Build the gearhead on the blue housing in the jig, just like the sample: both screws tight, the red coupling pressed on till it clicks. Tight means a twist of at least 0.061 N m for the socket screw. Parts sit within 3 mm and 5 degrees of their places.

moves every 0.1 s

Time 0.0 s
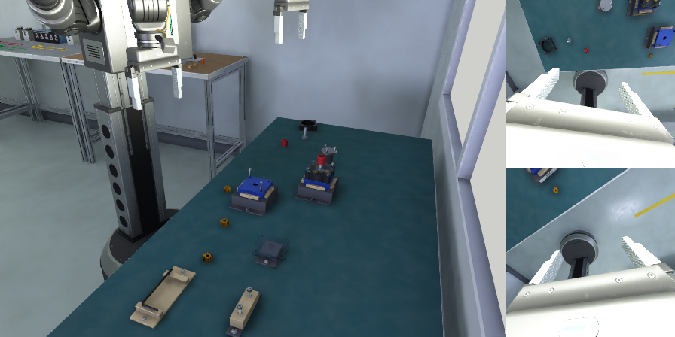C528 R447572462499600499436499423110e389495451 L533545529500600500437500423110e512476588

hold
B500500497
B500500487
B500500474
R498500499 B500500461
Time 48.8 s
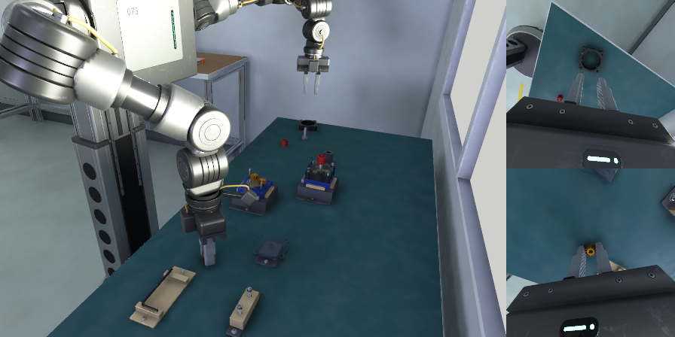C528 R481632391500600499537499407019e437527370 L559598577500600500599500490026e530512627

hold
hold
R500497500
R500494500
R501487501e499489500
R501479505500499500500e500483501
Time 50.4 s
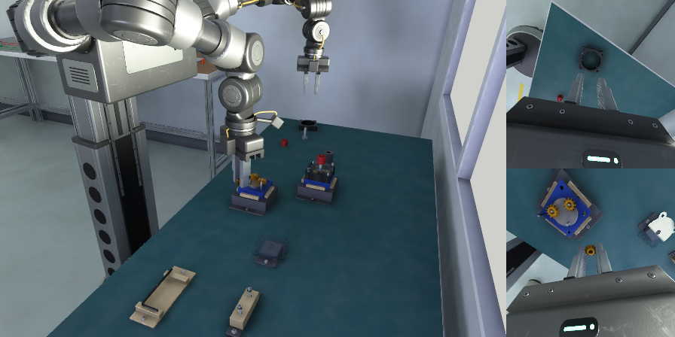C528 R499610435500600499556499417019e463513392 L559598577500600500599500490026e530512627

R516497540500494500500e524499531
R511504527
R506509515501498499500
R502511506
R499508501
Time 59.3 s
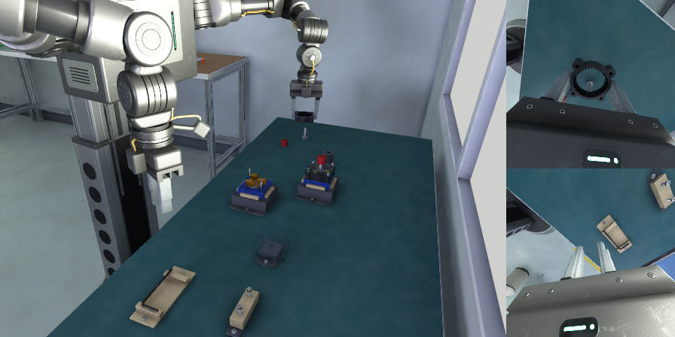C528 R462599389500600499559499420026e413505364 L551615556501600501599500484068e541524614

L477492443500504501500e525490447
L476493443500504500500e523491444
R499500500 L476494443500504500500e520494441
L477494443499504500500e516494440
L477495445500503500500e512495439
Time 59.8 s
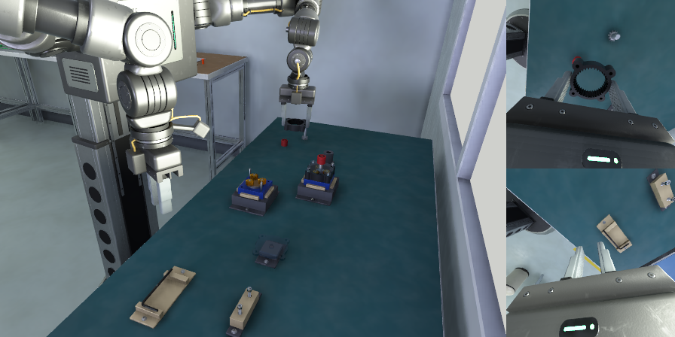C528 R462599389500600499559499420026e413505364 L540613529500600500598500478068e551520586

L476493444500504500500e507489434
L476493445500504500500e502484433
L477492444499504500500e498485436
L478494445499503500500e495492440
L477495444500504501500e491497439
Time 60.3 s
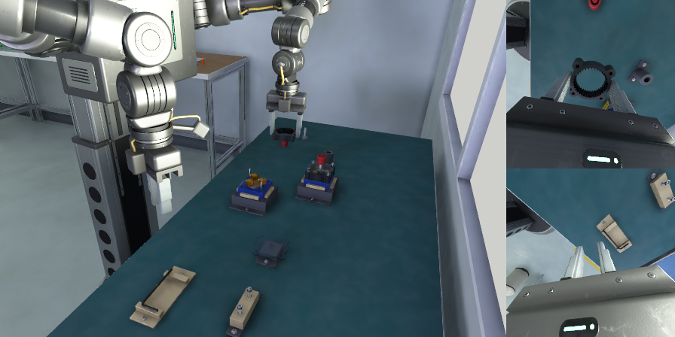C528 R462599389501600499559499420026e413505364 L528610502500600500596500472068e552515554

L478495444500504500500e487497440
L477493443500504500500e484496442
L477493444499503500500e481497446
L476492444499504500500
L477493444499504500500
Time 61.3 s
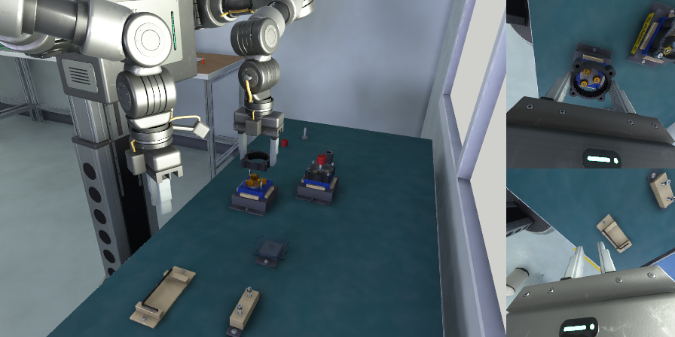C528 R462599389501600499559499420026e413505364 L507607451500600501592500461068e530514504

L494508484
L497509494
L500506499
hold
hold
hold
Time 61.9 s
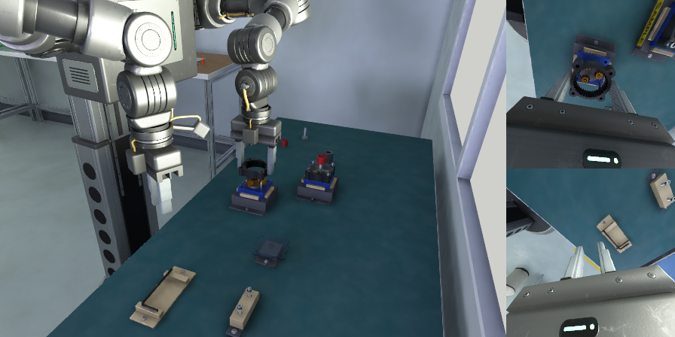C528 R462599389500600499559499420026e413505364 L506610448500600500592500461068e527517500

L500500501
L500502501
L500504500
L500505500
L500505500
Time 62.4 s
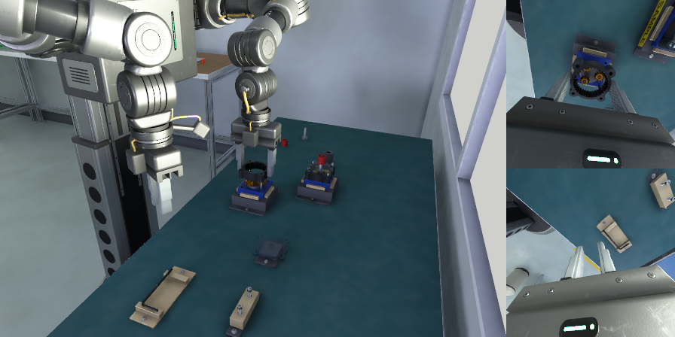C528 R462599389500600499559499420026e413505364 L506612448500600500592500461068e527518500

L500505501
L500505501
L500505501
L500506500
L500505500
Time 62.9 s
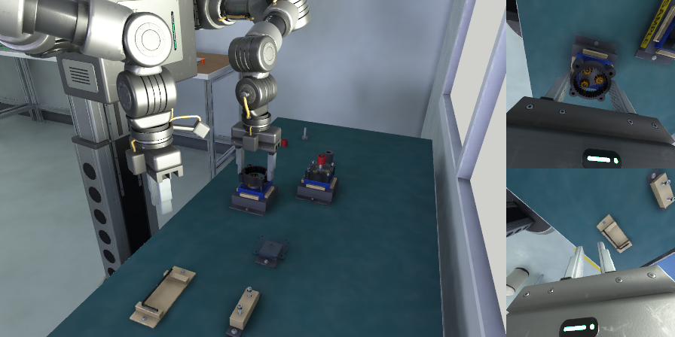C528 R462599389500600499559499420026e413505364 L506615448500600500592500461068e527520500

L500505500
L500505500
L500505500
L500505500
L500505500
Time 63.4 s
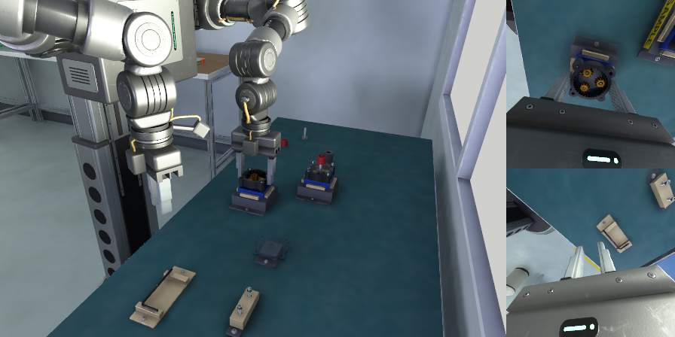C528 R462599389500600499559499420026e413505364 L507618448500600500592500461068e527522500

L500506500
L500504500
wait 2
L500501500500500500514
L500501500500500500511
hold
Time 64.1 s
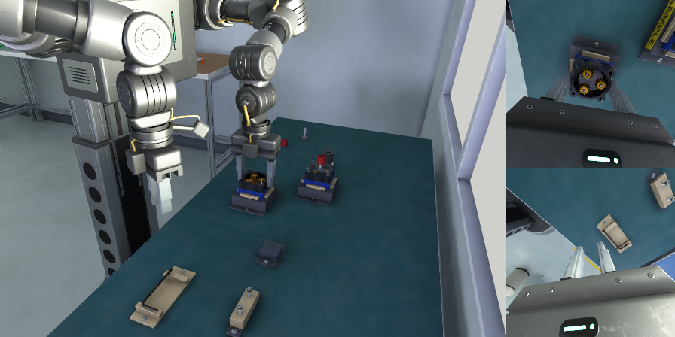C528 R462599389501600499559499420026e413505364 L506619448500600500592500461069e527524499

hold
hold
hold
L500497501
L500494501
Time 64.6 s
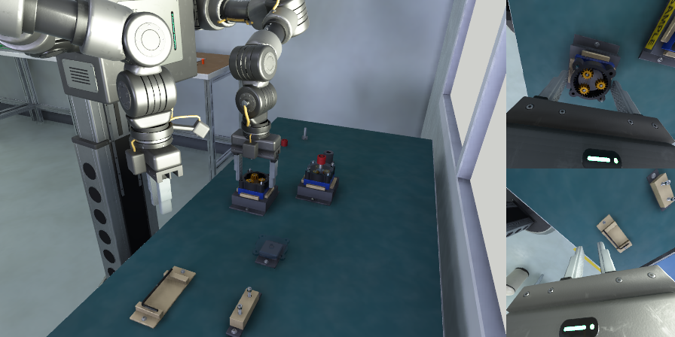C528 R462599389500600499559499420026e413505364 L506619448500600500592500461079e527524499

L500487501
L500480501
L503476507
L507477515
L513484528
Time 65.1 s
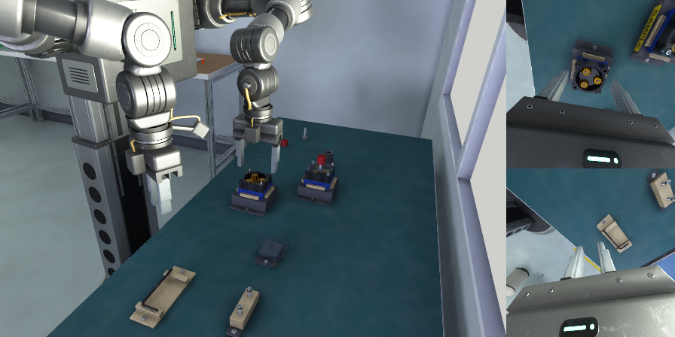C528 R462599389501600499559499420026e413505364 L508609452500600500592500461079e529517503

L518493540
L522500550e530493542
L524503554
L524504555
L524505556
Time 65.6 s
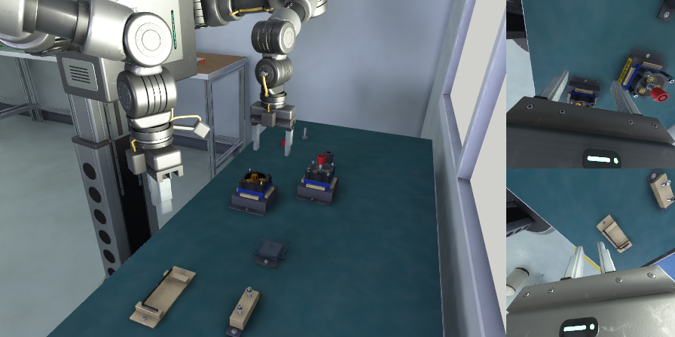C528 R462599389500600499559499420026e413505364 L518609473500600500592500461079e542515522

L525505556
L525504555
L525503555
L524502554
L524503555e508499558
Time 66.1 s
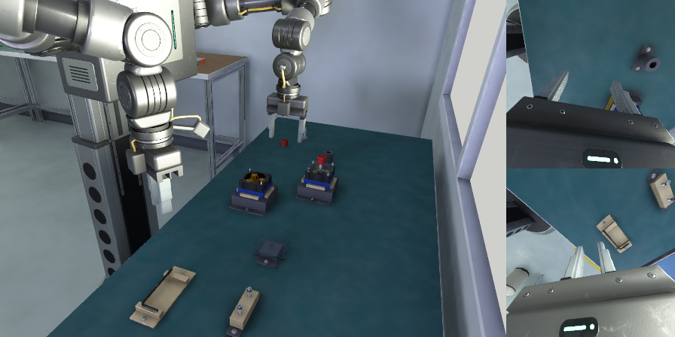C528 R462599389501600499559499420026e413505364 L531611502500600500592500461079e552515550

L524504555e505499559
L525504554e502501560
L525504554e499502560
L524505555
L524504554
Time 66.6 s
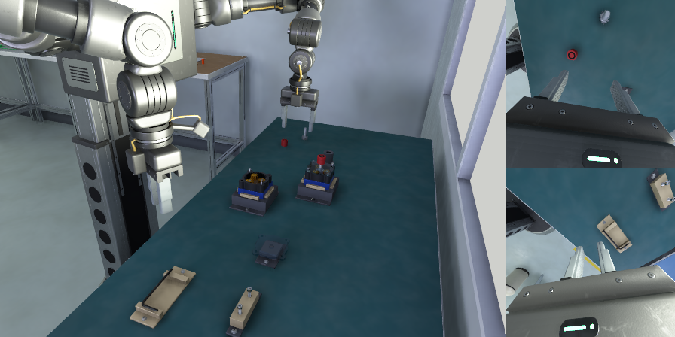C528 R462599389500600499559499420026e413505364 L543613529500600500592500461079e552516579

L523503552
L521502548
L517502540
L512502528
L507502515
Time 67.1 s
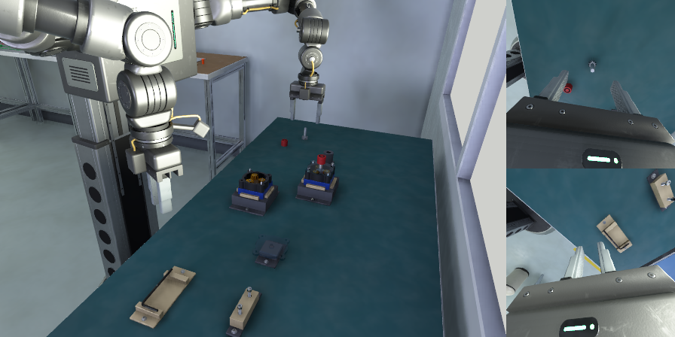C528 R462599390501600499559499420026e413505364 L551615548500600500592500461079e547519601

L503501506
hold
hold
hold
L500504500500500500460
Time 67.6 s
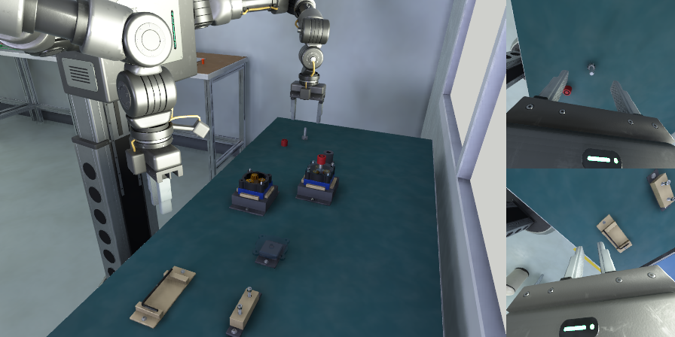C528 R462599389500600499559499420026e413505364 L552615549500600500592500461079e546519603

L501510500500500500460
L501517500500500500460
L502521500500500500461e503508496
L501521501
L500519501
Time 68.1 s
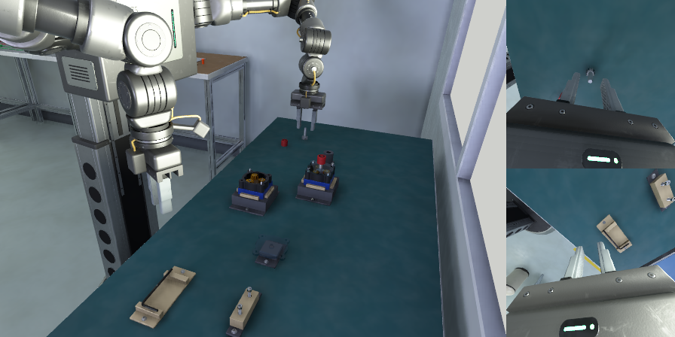C528 R462599389500600499559499420026e413505364 L552623549500600500592500461039e547522601

L499514500
L500509500
hold
hold
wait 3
L500500500500500500468
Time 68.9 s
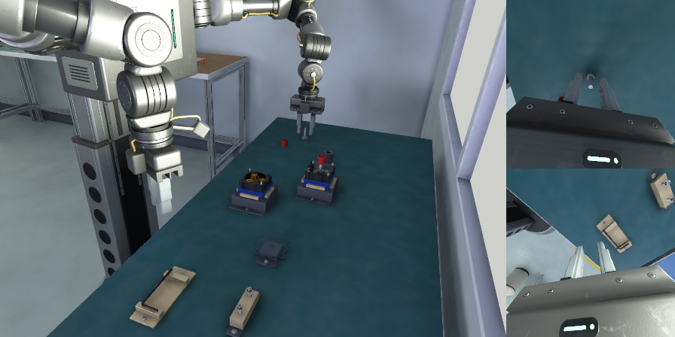C528 R462599389500600499559499420026e413505364 L552627549500600500592500461032e548525600

hold
hold
hold
hold
hold
L500498500
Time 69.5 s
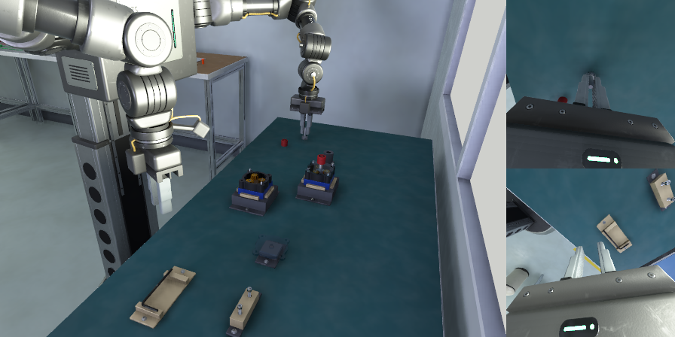C528 R462599389500600499559499420026e413505364 L552627549500600500592500461009e548525600

L500495500
L500488499
L499481496
L496477490
L490477480500501500500
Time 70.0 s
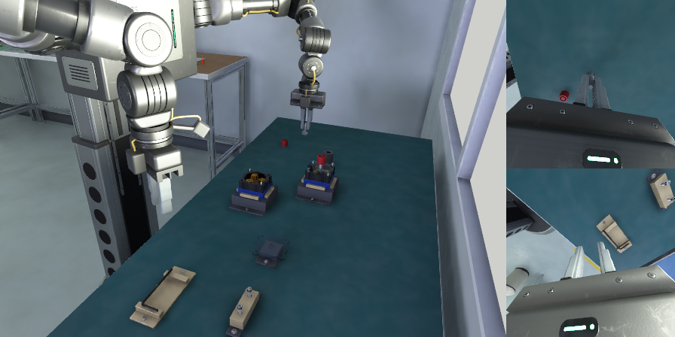C528 R462599389500600499559499420026e413505364 L552620547500600500592500461009e547522600

L485480468
L481485457500502500500
L478489450500502500500e512490448
L476492447500502500500
L476492445500502500500
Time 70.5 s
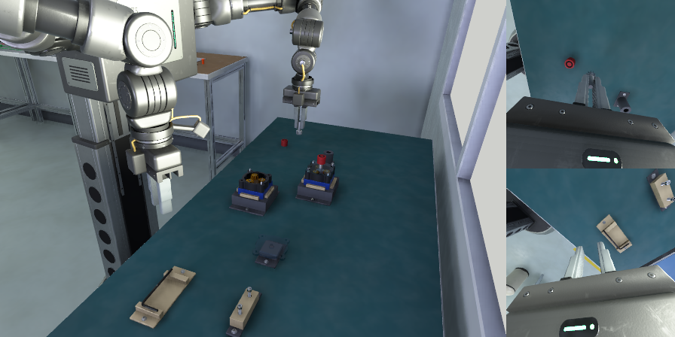C528 R462599389500600499559499420026e413505364 L543613527501600500591499458009e552517580

L475492446
L475493446499502501500
L475493447
L476494447500502500500e493494441
L476494446e490493440
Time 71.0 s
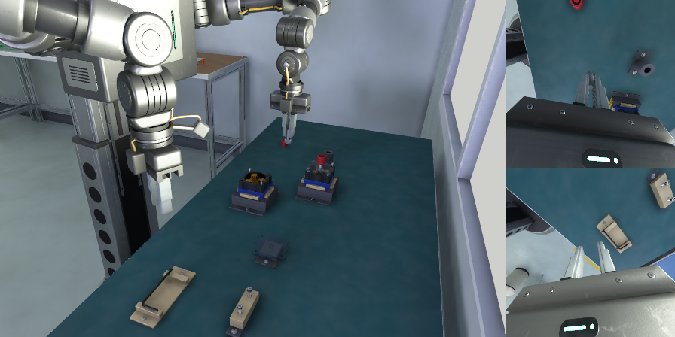C528 R462599389500600499559499420026e413505364 L531610501500600500590500456009e552515552

L476494446500502500500
L475494446499502500500
L476495447499502500500
L476494448500502500500
L476493447500502500500
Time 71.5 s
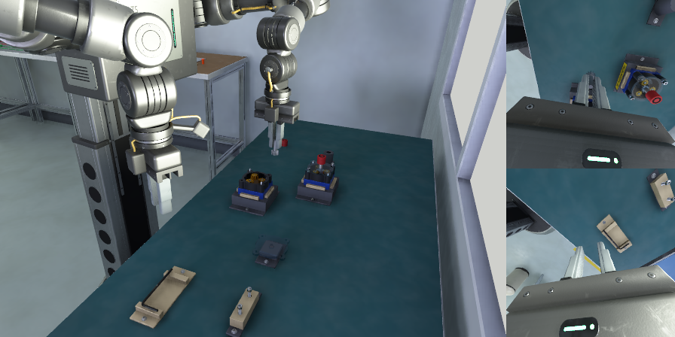C528 R462599389500600499559499420026e413505364 L519607475500600500588500453009e544514525

L475493446
L476494449499502500500
L478497453
L483501464
L488506474
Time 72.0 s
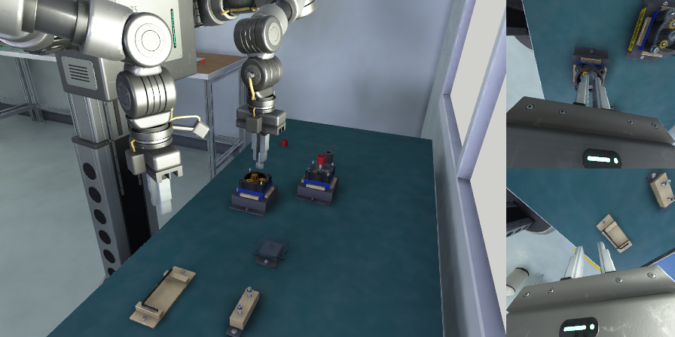C528 R462599389500600499559499420026e413505364 L508606452500600500587500451009e530514504

L494509486
L498509494
L500506499
L500502500500501500500
hold
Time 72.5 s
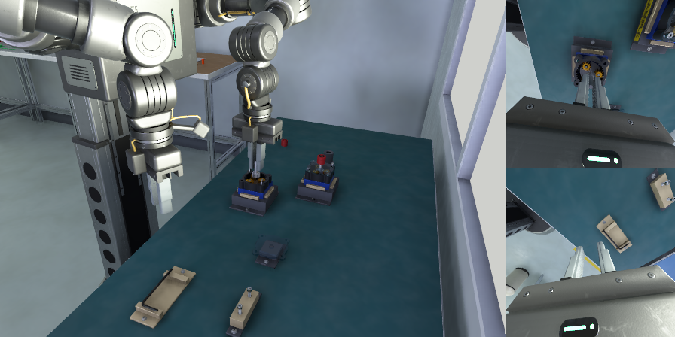C528 R462599389500600499559499420026e413505364 L507609448500600500587500451009e528517501

hold
hold
hold
L500501501500502500500
L500503501500505500500
L499504500
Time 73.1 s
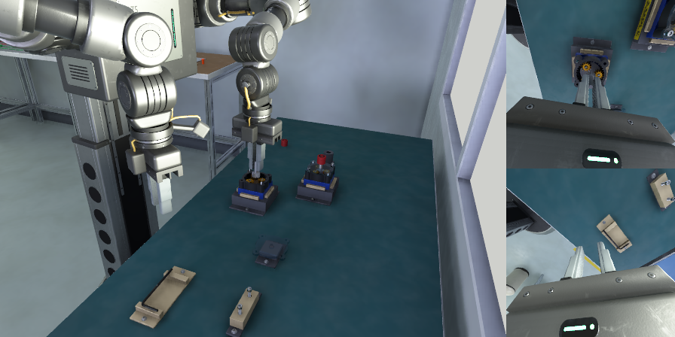C528 R462599389500600499559499420026e413505364 L507609448500600500585500448009e527517501

L499505500
L500505500
L500505500
L500505500
L500505500
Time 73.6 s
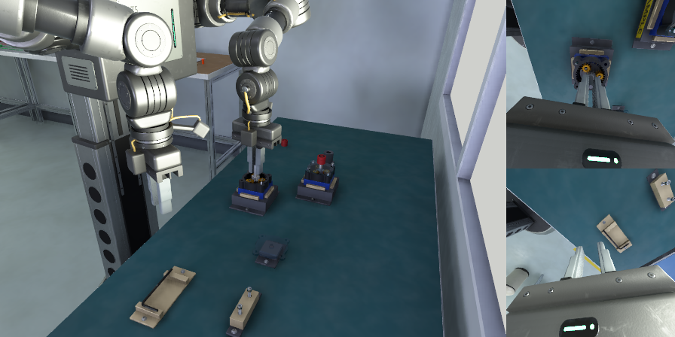C528 R462599389500600499559499420026e413505364 L507612448500600500584500446009e527519500

L500505500
L500504500
hold
hold
R500500500500500500540 L500501501500500500514
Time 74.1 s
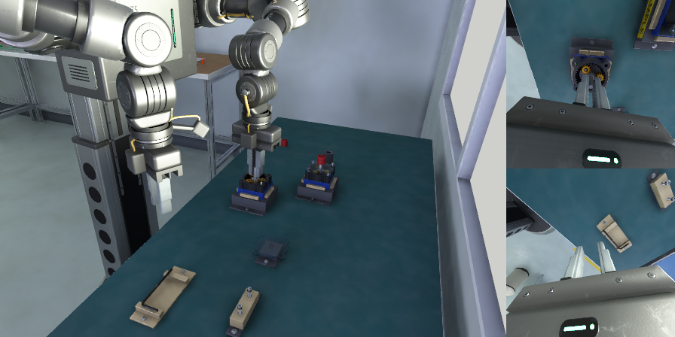C528 R462599389501600499559499420026e413505364 L507613448500600500584500446009e527520500

R500500500500500500540 L500501501500500500511
R500500500500500500540
R500499500500500500540
R500499500500500500540 L500500500
R500500501500500500527
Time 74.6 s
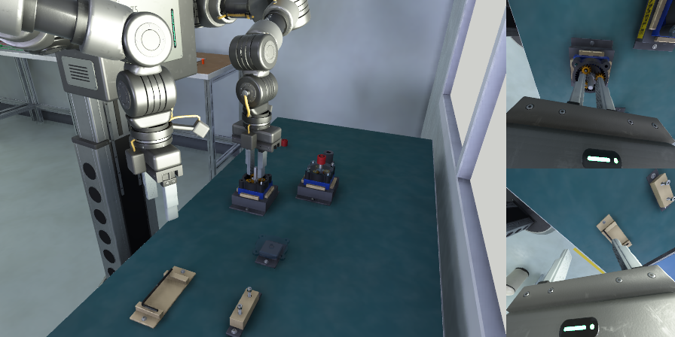C528 R462599389501600499559499420083e413505364 L507614448500600500584500446020e527520500

R500500501
hold
R500498500 L500497500
R500495500 L500493500
R503492500500499500500 L500486501
R509491502500496500500 L500477501
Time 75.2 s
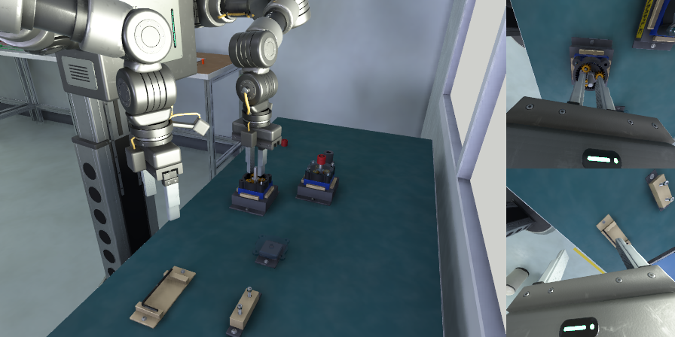C528 R462597389501600499560499420088e413504364 L507611448500600500584500446020e527518500

R520496503500492500500 L502472505
R532503505500488500500 L504473513e507476513
R542511506500485500500 L509479527e514474523
R549516507500483500500 L513487541500500500500e520474533
R552519507500482500500 L516493553e526482542
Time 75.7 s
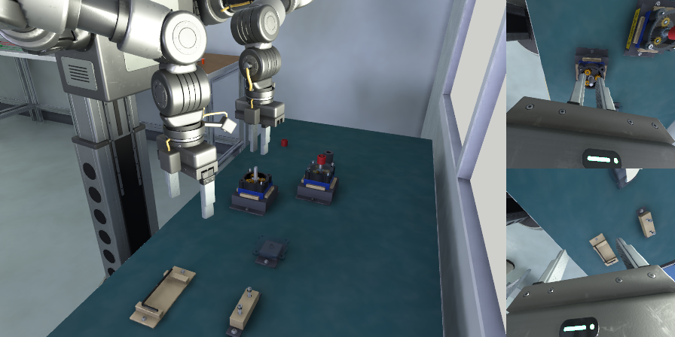C528 R478600391500600500574499433088e428504369 L509600457501600500584499446020e532507509

R553521506500481500500 L517497559e529490548
R552521506500481500500 L519498561e529495552
R552522506500480499500 L520499562e526495555
R550521506500481499500 L519499561
R545520505499483499500 L518499561
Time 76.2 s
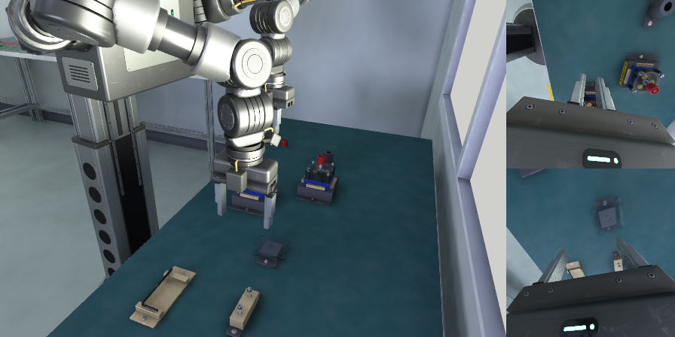C528 R503610394500600500592500460088e451511380 L518599486500600499584499446020e545503534

R536515505499487499500 L517498560
R525511503499491499500 L517498561
R514505501500495499500 L517499561
R506502500 L517500561e505501566
L517500558e500501565
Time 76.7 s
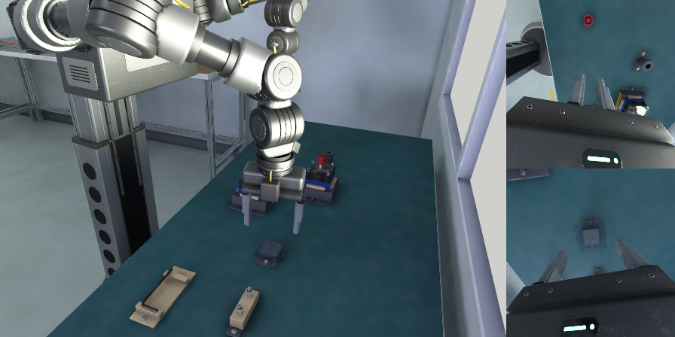C528 R514615396500600500596500474088e460516388 L527599515500600499584499446020e551504565

L516500555e496502563
L512500545
L509499531
L505499517
L502500506
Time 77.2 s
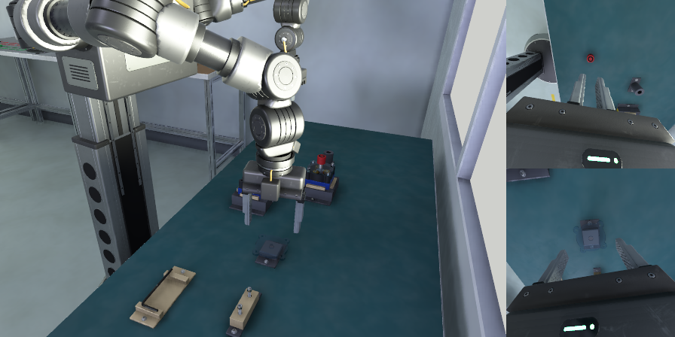C528 R514614396501600500596499473088e460516388 L533599534500600499584500446020e549505587

L500500501
hold
hold
R500504501
R500510500
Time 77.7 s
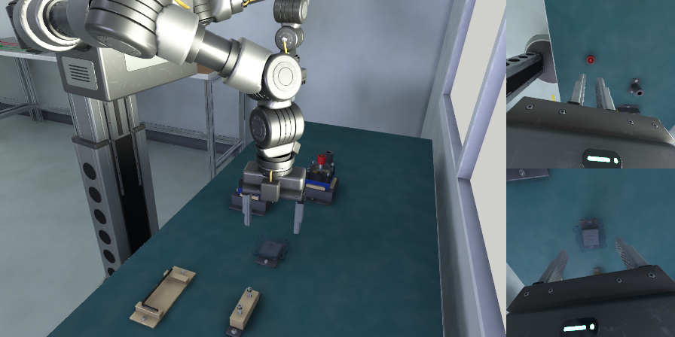C528 R514615396501600500596499473088e460516388 L533599535500600500584500446020e549505588

R500519500
R500524500
R501525501
R501522501
R500515501
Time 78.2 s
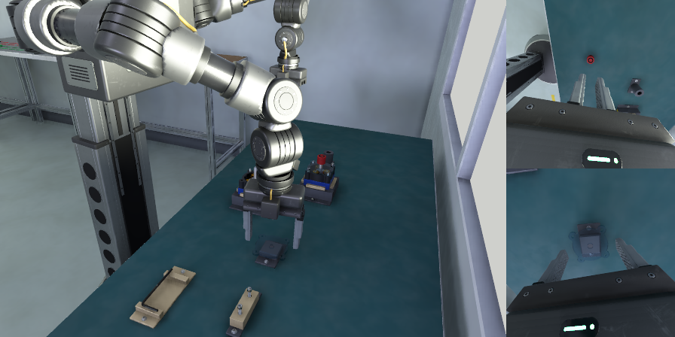C528 R515625396501600500596499473088e462523389 L533599535500600500584500446020e549505588

R499510501e500511499
Re499507498
hold
hold
hold
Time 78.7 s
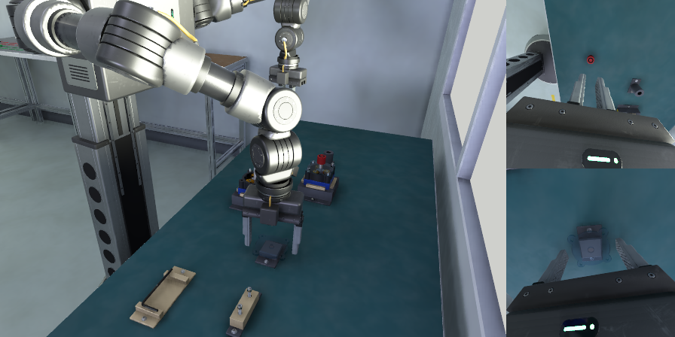C528 R515628396501600500596499473088e462526389 L533599535500600500584500446020e549505588

hold
R500500500500501500460
R500500500500501500460
R500500500500500500460
R500500500500500500460
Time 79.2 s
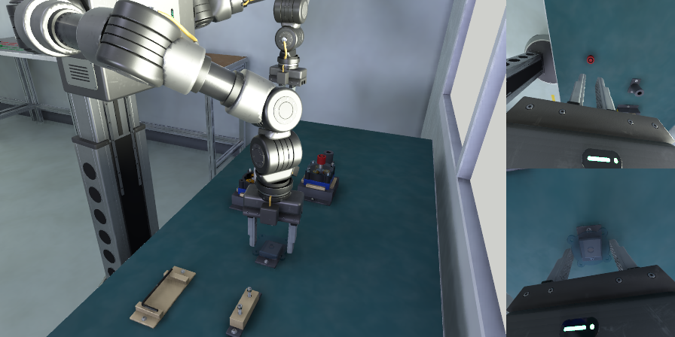C528 R515628396501600500596499473067e462526389 L533599535500600500584500446020e549505588

R500500500500500500490
R500500500500500500490
R500498500500500500490
R499494500
R499487502
R499480505
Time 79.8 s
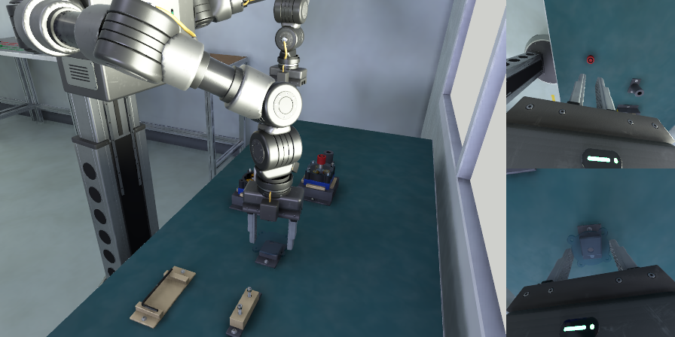C528 R515625396501600500596499473067e461525388 L533599535500600500584500446020e549505588

R498476513
R496474524500502500500
R495475536500503500500
R493476546500503501500
R492477552500503501500
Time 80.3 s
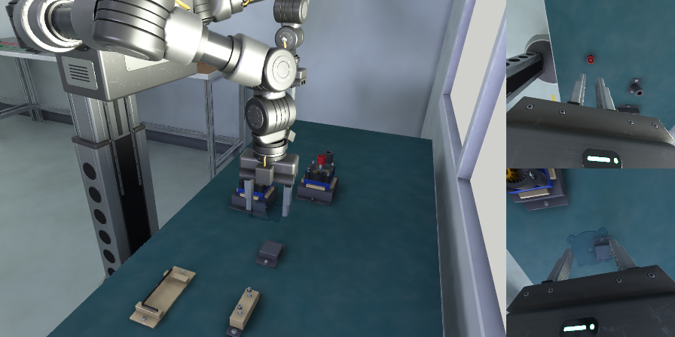C528 R512613412501600500595499469067e461517389 L533599535500600500584500446020e549505588

R492477554500504501500e511484515
R492479554500504500500e513485518
R492481555500504500500e514487521
R493485554501504500500e515492522
R493490550501504501500
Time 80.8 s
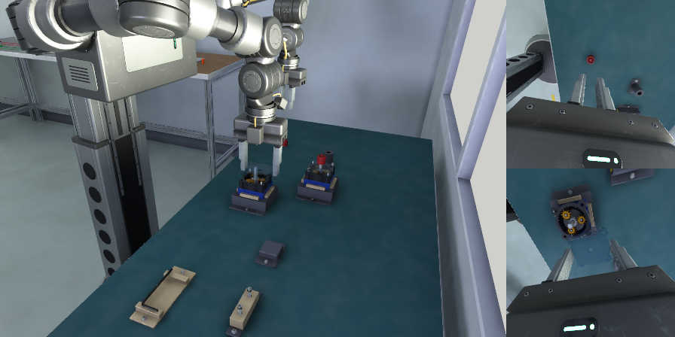C528 R509604437501600499593499463067e467511398 L533599535500600500584500446020e549505588

R494497540
R495504529500502500500
R497507516
R498508507
R499506501
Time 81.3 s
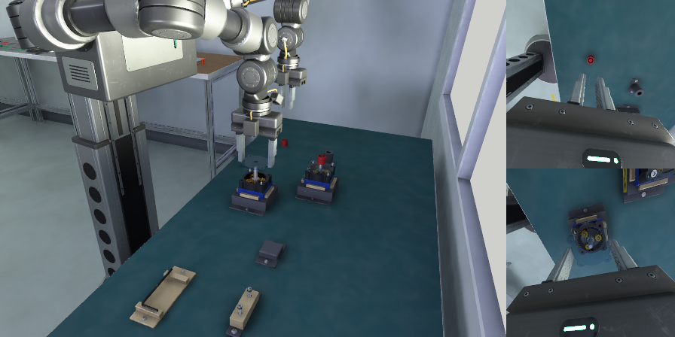C528 R507606448501600499592499460067e472513404 L533599535500600500584500446020e549505588

hold
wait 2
R500500500
R500502500
R500503500
R500503501
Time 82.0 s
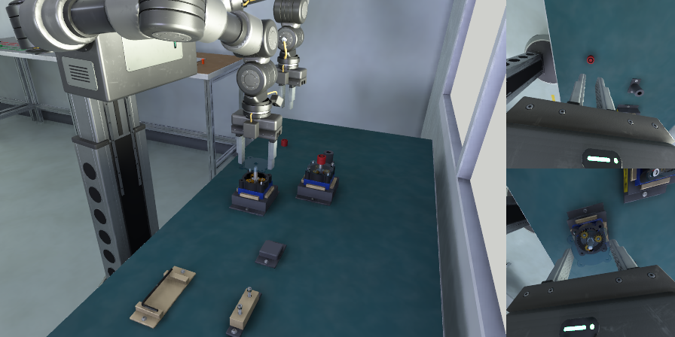C528 R507607448501600499592499460067e472514404 L533599535500600500584500446020e549505588

R500502501
R500502500
R500503500
hold
R499503500 L500500500
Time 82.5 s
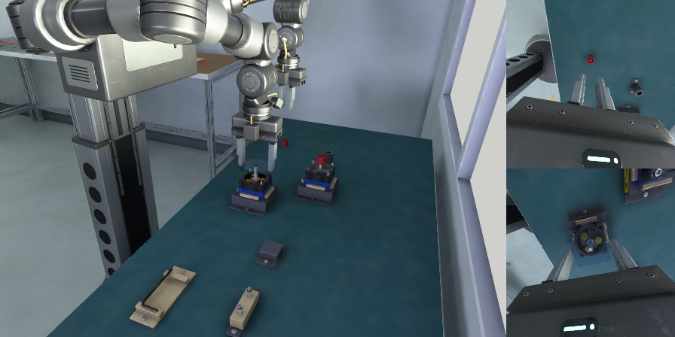C528 R507608448501600499592499460067e473515404 L533599535500600500584500446020e549505588

R499504500
R499506500
R500506500
R500506500
R500506500
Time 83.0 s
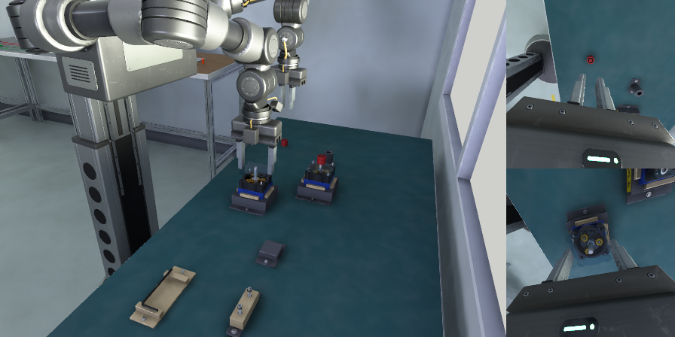C528 R507611448501600500592499460067e473517404 L533599535500600500584500446020e549505588

R499506500
R499506500
R500505500
R500505500
R500505500
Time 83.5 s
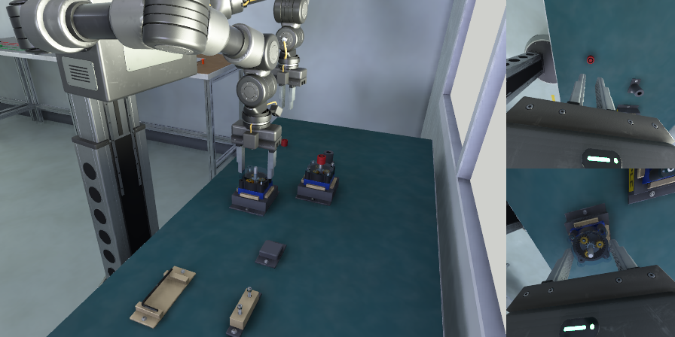C528 R507613448501600499592499460067e473519405 L533599535500600500584500446020e549505588

R500506500
R500505500
hold
hold
hold
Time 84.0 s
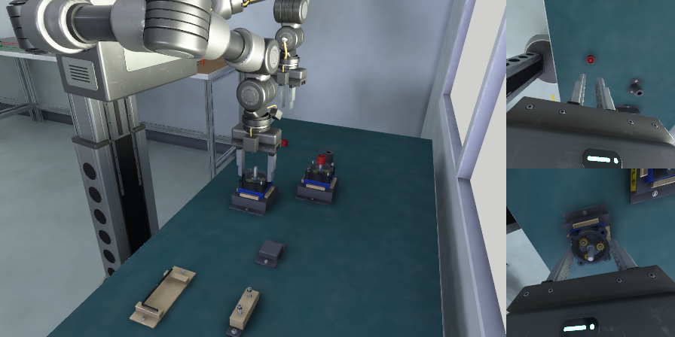C528 R507615448501600499592499460067e474520405 L533599535500600500584500446020e549505588

R500500500500499500514
R500500500500499500512
hold
hold
R499499500
